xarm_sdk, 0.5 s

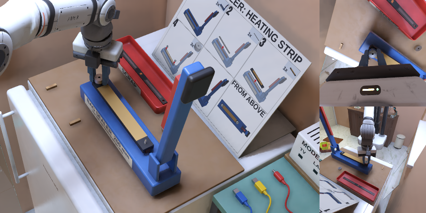R 614 192 101, 0 0 -100, 52 -85 0, 23. Base. Camera 73 -575 1077, 46 46 -76, 75 -66 6
arm.set_servo_cartesian([614.3, 192.3, 100.5, -180.0, 0.2, 31.4])
arm.set_gripper_position(179)
base.move(0.0, 0.0, 0.0)

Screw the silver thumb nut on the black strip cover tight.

arm.set_servo_cartesian([614.8, 192.4, 101.7, -180.0, 0.1, 43.1])
arm.set_gripper_position(295)
base.move(0.1, 0.0, 0.0)
